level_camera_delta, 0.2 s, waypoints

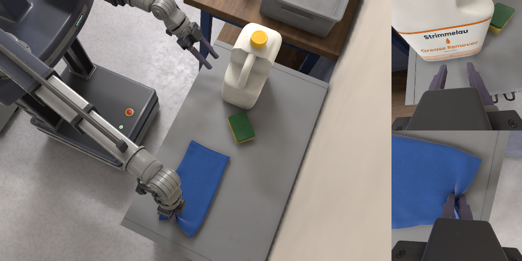R -61 1021 72, 4 96 -26, -39 -22 -89, 8. L 60 955 580, 64 69 -35, -48 0 -87, 36. Camera 1042, 1 95 33, 100 -1 0

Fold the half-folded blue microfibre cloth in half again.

R505489509482500508493 L501500500
